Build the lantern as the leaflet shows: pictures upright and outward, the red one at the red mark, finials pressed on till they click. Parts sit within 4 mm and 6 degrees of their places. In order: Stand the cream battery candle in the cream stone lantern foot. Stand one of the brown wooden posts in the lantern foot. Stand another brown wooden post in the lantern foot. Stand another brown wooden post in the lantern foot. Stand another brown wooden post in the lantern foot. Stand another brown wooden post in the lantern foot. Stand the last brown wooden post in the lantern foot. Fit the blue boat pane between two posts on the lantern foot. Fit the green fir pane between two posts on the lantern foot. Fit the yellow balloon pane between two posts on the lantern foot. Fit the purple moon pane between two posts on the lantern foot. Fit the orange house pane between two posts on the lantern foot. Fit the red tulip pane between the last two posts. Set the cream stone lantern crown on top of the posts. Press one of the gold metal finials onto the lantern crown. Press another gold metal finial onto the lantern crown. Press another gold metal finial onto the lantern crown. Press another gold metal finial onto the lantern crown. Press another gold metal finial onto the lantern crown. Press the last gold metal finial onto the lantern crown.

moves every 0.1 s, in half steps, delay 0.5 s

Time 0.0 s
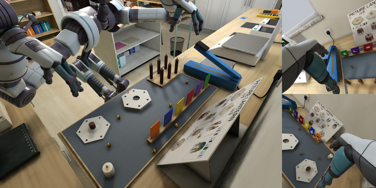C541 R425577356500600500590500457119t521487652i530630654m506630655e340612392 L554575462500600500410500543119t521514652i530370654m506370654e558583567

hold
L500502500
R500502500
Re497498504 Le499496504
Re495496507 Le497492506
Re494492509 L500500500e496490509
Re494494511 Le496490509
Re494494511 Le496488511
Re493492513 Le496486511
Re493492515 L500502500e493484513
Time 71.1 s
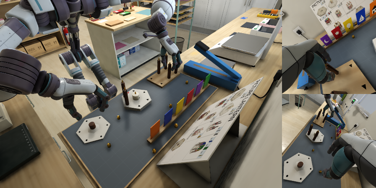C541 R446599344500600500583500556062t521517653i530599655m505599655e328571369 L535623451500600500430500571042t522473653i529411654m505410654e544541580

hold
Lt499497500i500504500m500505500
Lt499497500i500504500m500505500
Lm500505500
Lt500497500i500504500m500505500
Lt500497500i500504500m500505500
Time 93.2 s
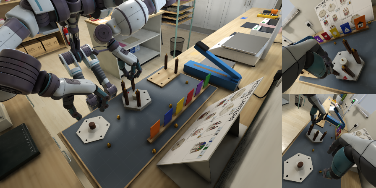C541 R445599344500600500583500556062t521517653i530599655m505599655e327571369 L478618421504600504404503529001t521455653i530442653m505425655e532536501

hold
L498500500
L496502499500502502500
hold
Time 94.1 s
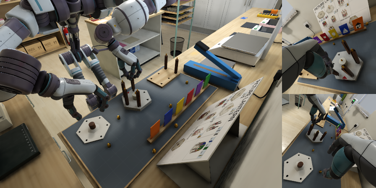C541 R445599344500600500583500556062t521517653i530599655m505599655e328571369 L477618420503600502405502532001t521455653i530442652m505425654e532536503

L500508500t497491497i499503499m501510496
L500508498
L500510500t497489496i499504498
L500500500t498485495i499506497m501511496
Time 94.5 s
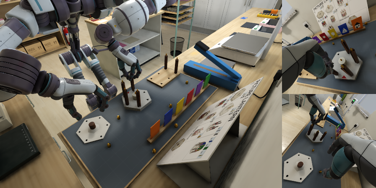C541 R445599344500600500583500556062t521517653i530599655m505599655e328571369 L477618420503600502405502532001t521455653i530442652m505425654e532536503

Lt498484495i499507497
hold
L500498500m501511495
hold
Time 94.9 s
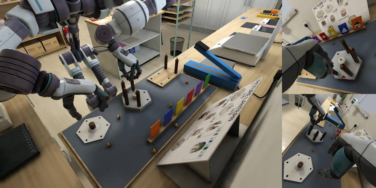C541 R445599344500600500583500556062t521517653i530599655m505599655e328571369 L477619420503600502405502532002t521456653i530441653m505425654e532537502

hold
Lt498481493i500509496m501512494
L502498500t498478492i500510495m501513494
L504500501t499475491i500512494m501514494
Lt499474490i500512494m501514493
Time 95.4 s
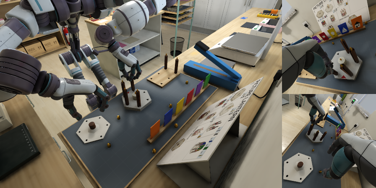C541 R445599344500600500583500556062t521517653i530599655m505599655e328571369 L477619420503600502405502532002t521456653i529442653m505426655e532537502

L502504500
hold
L500508500
L500508498
L500508498
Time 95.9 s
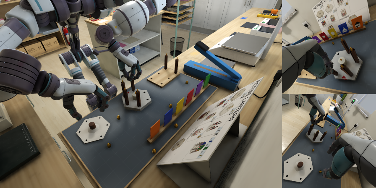C541 R445599344500600500583500556062t521517653i530599655m505599655e328571369 L478620420503600502405502532001t521455653i529442652m505426655e533537503

L502506500
L502508502
L502508500
L500508500
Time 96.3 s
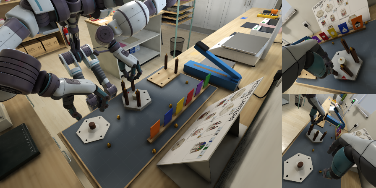C541 R445599344500600500583500556062t521517653i530599655m505599655e327571369 L478620420503600502405502532001t521455653i530443652m505426655e533537503

L500508500
hold
L502500500
hold
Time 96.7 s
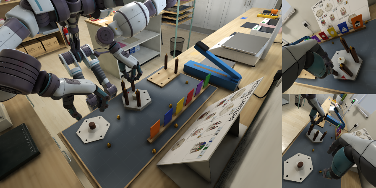C541 R445599344500600500583500556062t521517653i530599655m505599655e327571369 L478622420503600502405502532001t521455653i530443652m505426655e533539503

hold
hold
hold
Lt498476491m502515493
Lt499486496i499507497m501509497
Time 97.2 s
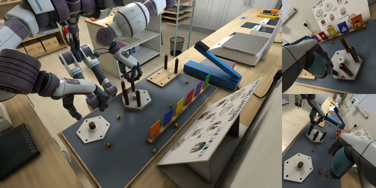C541 R445599344500600500583500556062t521517653i530599655m505599655e327571369 L478622420503600502405502532001t521455653i530443652m505425654e533539503

Lt500499500i500501500m500501500
Lt500501500i500499500m499500500
Lm500499499
Lt500500499i500499499
Li500499500m500499500
Lt500504500i500496500m500496500
Lt500508500i500488501m500491500
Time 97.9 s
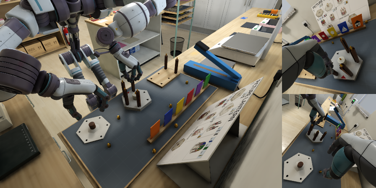C541 R445599344500600500583500556062t521517653i530599655m505599655e328571369 L478622420503600502405502532004t521457654i530442653m505425655e533539503

Lt500511500i500479502m501489500
Lt500511500i500479502m501490500
Lt500509500i500483501m501492500
Lt500505500m500496500
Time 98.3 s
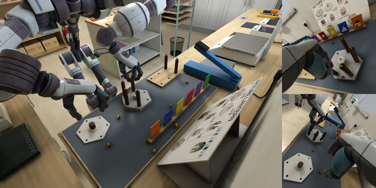C541 R445599344500600500583500556062t521517653i530599655m505599655e328571369 L478622420503600502405502532007t521459653i530440652m505422655e533539503

Lm500499500
Li500498500m500501500
Lm500502500
Lm500502500
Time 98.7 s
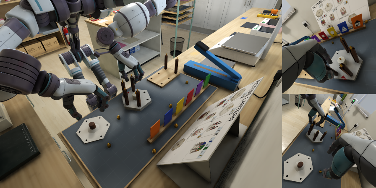C541 R445599344500600500583500556062t521517653i530599655m505599655e328571369 L478622420503600502405502532038t521471653i530416654m506409655e533539503

hold
Lm500501500
hold
L500498500
L500490500
L500478500
L500456500
L500436498e499462506
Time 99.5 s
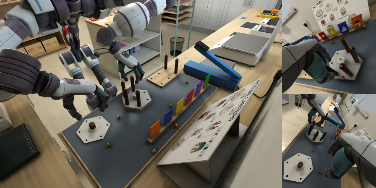C541 R445599344500600500583500556062t521517653i530599655m505599655e328571369 L478622420503600502405502532043t521474653i530411654m506411654e533539503

L504430501e502456513
L509438508500502500500e506462522
L524460525500506500500e516476544
L541480543500510500500e525486568
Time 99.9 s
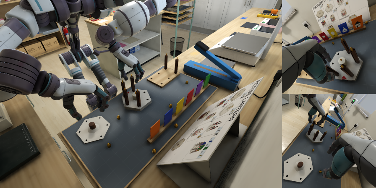C541 R445599344500600500583500556062t521517653i530599655m505599655e328571369 L478618420503600502405502532043t521474653i530411654m506411654e533537504

L553494553500512500500e534494588
L554502557500512502500e534498598
Re500504500 L554504559500512502500e531502604
L554498559500512502500e528498609
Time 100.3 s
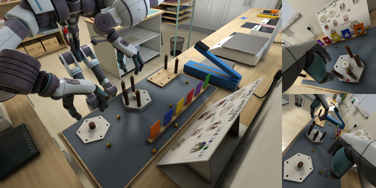C541 R445599344500600500583500556062t521517653i530599655m505599655e327571369 L479606421503600502406502533043t521474653i530411654m506411654e533531506

L551506563502514502500e523508611
L554496557500514500500e517502611
L554498559500512500500e513504613
L553504563500512502500e506510615
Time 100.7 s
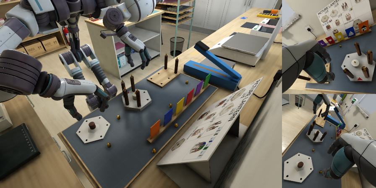C541 R446599344500600500582500557062t521517653i530599655m505599655e327571369 L490605432503600501409502541043t521474653i530411654m506411654e539529522

L551504561500512502500e503512619
L552502559500512502500e496512615
L552500557500514502500e490512614
L552498557498514500500e486512615
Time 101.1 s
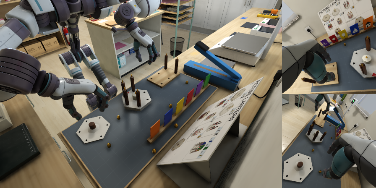C541 R445599344500600500583500556062t521517653i530599655m505599655e327571369 L500605443502600501413502549043t521474653i530411654m506411654e544529544

L552502557500512500500e482518613
L552500557500512502500e475518607
L554502557500512502500e471518608
L554504559500512502500e467520606
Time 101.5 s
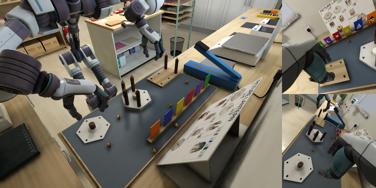C541 R446599344500600500583500556062t521517653i530599655m505599655e328571369 L512605457501600501418501558043t521474653i530411654m506411654e544532572

L552504557498512502500e463522597
L547508552498512502500e465522587
L535524537500508500500
L522546523500504500500
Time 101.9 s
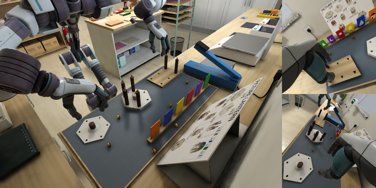C541 R445599344500600500583500556062t521517653i530599655m505599655e327571369 L522606468501600500424500565043t521474653i530411654m506411654e540535594

L511562508500502500500
L504568501
L498556498
L498540500
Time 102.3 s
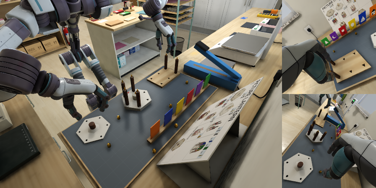C541 R445599344500600500583500556062t521517653i530599655m505599655e328572369 L532608479500600500429500570043t521474653i530411654m506411654e533539611

L498520500
hold
L500500500
hold
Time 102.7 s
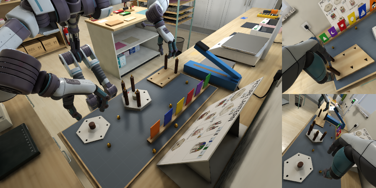C541 R445599344500600500583500556062t521517653i530599655m505599655e328572369 L533620479500600500430500571043t521474653i530411654m506411654e533543611

hold
Lt500497500i500503500m500503500
L502500500t500496500i500504500m500505500
Lt500496500i500504500m500505500
Lt500496500i500505500m500505500
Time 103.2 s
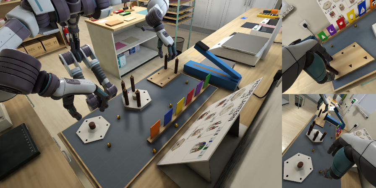C541 R445599344500600500583500556062t521517653i530599655m505599655e328572369 L533623479500600500430500571043t521474653i530411654m506411654e533544611

Lt500497500i500504500m500505500
Lt500497500i500505500m500505500
Lt500497500i500505500m500505500
Lt500496500i500505500m500505500
Lt500496500i500505500m500505500
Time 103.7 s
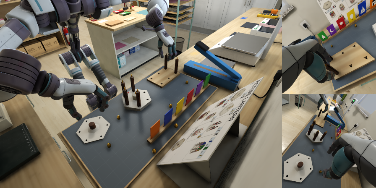C541 R445599344500600500583500556062t521517653i530599655m505599655e328572369 L533623479500600500430500571034t521470653i530415654m506416655e533544611

Lt500496500i500505500m500505500
Lt500496500i500505500m500505500
Lt500496500i500505500m500505500
Lt500501500i500505500m500506500
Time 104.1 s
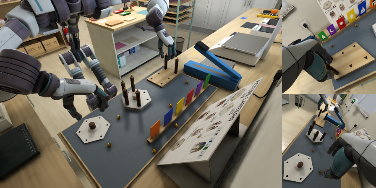C541 R445599344500600500583500556062t521517653i530599655m505599655e328572369 L533623479500600500430500571025t521467653i530420655m506421655e533544611

Lt501492498i500505498m500503498
Lt502480494i500510496m500504497
Lt503470489i499515493m501506496
Lt502473490m501508496
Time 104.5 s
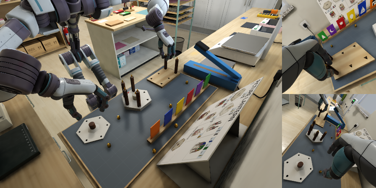C541 R445599344500600500583500556062t521517653i530599655m505599655e328572369 L533623479500600500430500571015t521462653i530427655m506428655e533544611

Lt502479494i499514495
hold
Lt503477492i500516494m500510496
Lt502482494i500512495m500508497
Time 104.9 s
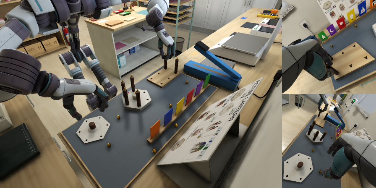C541 R445599344500600500583500556062t521517653i530599655m505599655e328572369 L533623479500600500430500571011t522461653i530429654m506430654e533544611

hold
Lt503480493i499512495m501509496
Lt503477492i499514495m501510496
Lt503474491i499516494m502511495
hold
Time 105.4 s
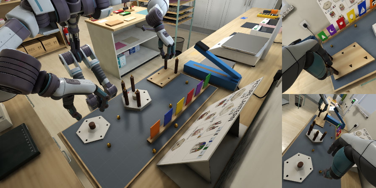C541 R445599344500600500583500556062t521517653i530599655m505599655e328572369 L533623479500600500430500571009t521459653i530430654m505429654e533544611

hold
hold
hold
hold
L500490500
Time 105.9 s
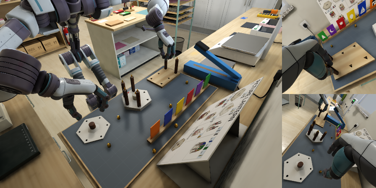C541 R445599344500600500583500556062t521517653i530599655m505599655e328572369 L533623479500600500430500571008t521458653i531431654m506429655e533544611

L500478500
L500458500e497484507
L498444498e497480506
L494440491500504500500e500480498
L486456479500506500500e507484485
L475474460500512500500t503477492i498513494
L466488444500514500500t502483494i498510496m500509496
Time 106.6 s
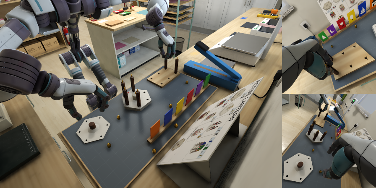C541 R446599344500600500583500556062t521517653i530599655m505599655e328571369 L533620479500600500430500571008t522458653i531431654m506429655e533543611

L461500439502518500500
L463500440500518500500
L461500439498518500500e522486437
L459500441498518500500t502481494i499512496e521484435
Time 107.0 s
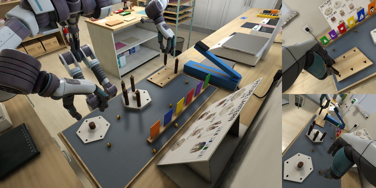C541 R445599344500600500583500557062t521517653i530599655m505599655e328571369 L532611478500600500431501573008t522458653i531431654m506429655e533540611

L459500441498518500500t501483494i499511496e517486432
L461500439500518500500e517490432
L461498437500518502500e515490432
L461504439500518502500e513494431
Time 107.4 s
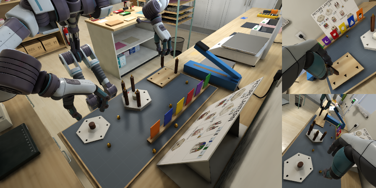C541 R445599344500600500583500556062t521517653i530599655m505599655e328571369 L524609465500600500441500581008t523458653i530430654m505430655e539537596

L463498438498518500500t501480494i499513495m501509496e511492433
L463500438498518500500t500483495i499511496m501508496e509492432
L461502439498518500500e507496432
L461500437498518500500e505494432
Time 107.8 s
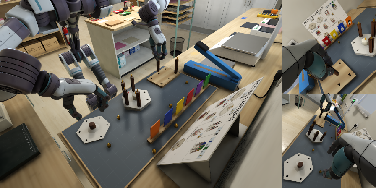C541 R445598344500600500583500556062t521517653i530599655m505599655e328571369 L515609453501600500452501587008t523458653i530430654m505430655e543534582

L459504439500518502500e503494431
L461500437498518502500e501496433
L461500439498518500500t500480493i499513495m501509496e499496433
L464512446500516500500t501477492i499515494m501510495e498506436
